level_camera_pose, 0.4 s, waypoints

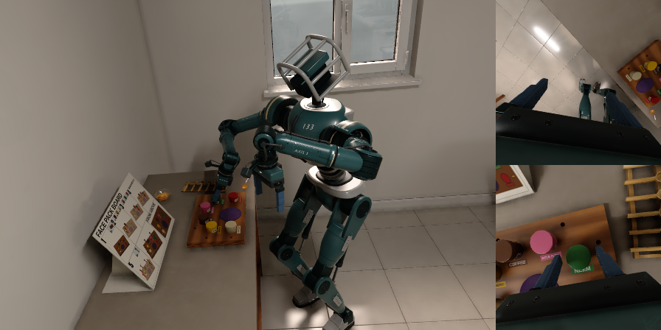R -234 951 1494, -44 90 0, 1 0 100, 64. L 8 666 1000, 0 100 0, -51 0 86, 110. Base. Camera 1017, -4 47 88, 100 9 0
R441738623456590500501500600064 L502666500500600500449500586110 B500500500

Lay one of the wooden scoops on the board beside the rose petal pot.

R430730621453588492485500599026
